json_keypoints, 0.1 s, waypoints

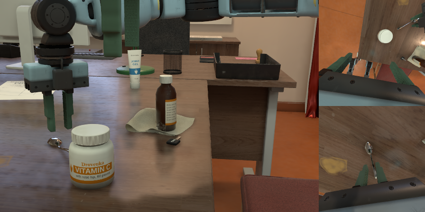R 651 -250 57, 1 0 -100, -77 -64 0, 22. L 482 -73 236, 0 0 -100, 0 -100 0, 110. Camera 378 409 283, 11 -96 -26, -99 -11 1
{"right": {"points": [650.1, -250.5, 177.0, 666.9, -236.9, 57.1, 634.4, -263.7, 56.9]}, "left": {"points": [481.6, -72.9, 356.2, 481.6, -137.9, 236.2, 481.6, -7.9, 236.2]}}

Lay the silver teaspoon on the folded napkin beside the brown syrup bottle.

{"right": {"points": [642.6, -241.9, 170.0, 662.8, -225.6, 50.2, 624.6, -257.9, 49.8]}, "left": {"points": [481.6, -72.9, 356.1, 481.6, -137.9, 236.1, 481.6, -7.9, 236.1]}}
